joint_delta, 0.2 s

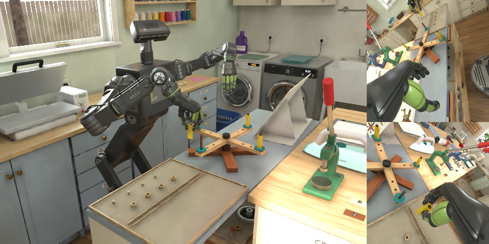R joints 71 63 -40 108 84 -87 11, 473 -290 212, 0 0 -100, 88 47 0, 13, tips 15 33 124, 23 60 125, 6 62 125, -10 41 59, -21 41 53. L joints 102 91 -76 125 121 -78 -24, 317 290 205, -1 0 -100, -46 89 0, 72, tips 15 -3 124, 21 -90 125, 4 -90 126, -12 -91 121, -28 -93 108. Torso joints 402. Base. Camera 1088 -1209 663, -54 76 -36, 82 57 -2

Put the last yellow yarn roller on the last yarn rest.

R511456483518468491550487t500504499i500499499m500497499r500500500l500500500 L500500500500500500500499t500500501i500500500m500500500r500500500l500500500 B500500500
